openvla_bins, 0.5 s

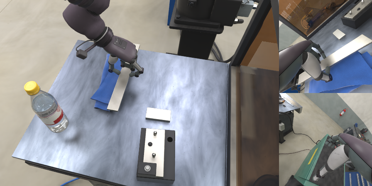R -173 556 -159, 2 56 83, 97 18 -15, 114, tips 15 -24 137, 21 109 141, 4 109 141, -13 110 136, -28 111 118. L -49 -61 756, 4 56 83, -98 -14 15, 17, tips 16 -19 122, 17 -64 124, 6 -38 65, -9 -36 58, -23 -35 52. Camera 639, -2 -56 -83

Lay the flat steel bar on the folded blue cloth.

128 128 128 128 128 128 255 128 128 128 128 128 128 128 128 128 128 128 128 128 128 128 102 133 143 128 128 128 6 129 128 128 128 128 128 128 128 128 128 128 128 128 128 128
